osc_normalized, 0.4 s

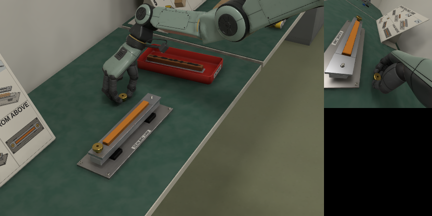R 728 170 870, 0 0 -100, 18 98 0, 21, tips 20 38 148, 31 77 149, 8 78 150, -13 49 70. Camera -263 870 1737, 60 -52 -61, -68 -74 -4

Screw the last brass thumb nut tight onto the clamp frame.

[0.001, 0.000, 0.046, 0.000, 0.000, 0.000, 0.89, 0.001, 0.008, -0.002, 0.000, 0.000, 0.000, 0.000, 0.000, 0.000, 0.000, 0.014, -0.015]
